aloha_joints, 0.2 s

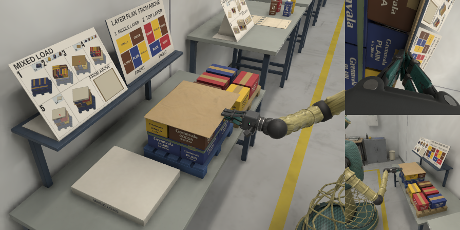R joints 37 5 104 107 -46 74 -18, 669 282 245, 97 23 1, -1 0 100, 2. Torso joints 607. Base. Camera 65 1311 1040, 55 -61 -56, -74 -67 0
[0.653, 0.095, 1.812, 1.868, -0.798, 1.290, -0.316, 0.02, 0.607, 0.000, 0.000, 0.000]

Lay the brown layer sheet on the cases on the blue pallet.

[0.644, 0.093, 1.819, 1.869, -0.801, 1.283, -0.320, 0.17, 0.608, 0.000, 0.000, 0.000]
